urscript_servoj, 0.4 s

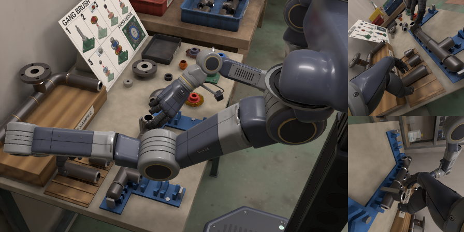R joints 17 -1 -37 112 27 -63 -88, 443 -4 96, 68 3 -73, -3 100 1, 52, tips 15 13 124, 23 80 126, 6 80 126, -10 40 66, -21 39 59. L joints 12 60 6 33 30 -101 -102, 599 235 83, 0 1 -100, 0 100 1, 48, tips 15 -15 124, 23 -78 125, 6 -78 125, -10 -41 66, -22 -39 60. Torso joints 632. Base. Camera 145 749 880, 21 -69 -69, -95 -32 2
servoj([0.2918, -0.0125, -0.6408, 1.9589, 0.4662, -1.1041, -1.5366]) # right
rq_move(117) # right
set_thumb([0.015, 0.013, 0.124]) # right
set_index([0.023, 0.080, 0.126]) # right
set_middle([0.006, 0.080, 0.126]) # right
set_ring([-0.010, 0.040, 0.066]) # right
set_little([-0.021, 0.039, 0.059]) # right
servoj([0.2176, 1.0476, 0.1114, 0.5706, 0.5229, -1.7707, -1.7718]) # left
rq_move(127) # left
set_thumb([0.015, -0.015, 0.124]) # left
set_index([0.023, -0.078, 0.125]) # left
set_middle([0.006, -0.078, 0.125]) # left
set_ring([-0.010, -0.041, 0.066]) # left
set_little([-0.022, -0.039, 0.060]) # left
set_torso([0.632])
set_base([0.000, 0.000, 0.0000])

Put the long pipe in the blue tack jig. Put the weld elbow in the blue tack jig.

servoj([0.2815, -0.0459, -0.6460, 2.0677, 0.3764, -1.1447, -1.3946]) # right
set_middle([0.006, 0.080, 0.125]) # right
set_ring([-0.010, 0.041, 0.066]) # right
set_little([-0.022, 0.040, 0.059]) # right
rq_move(128) # left
set_middle([0.006, -0.079, 0.125]) # left
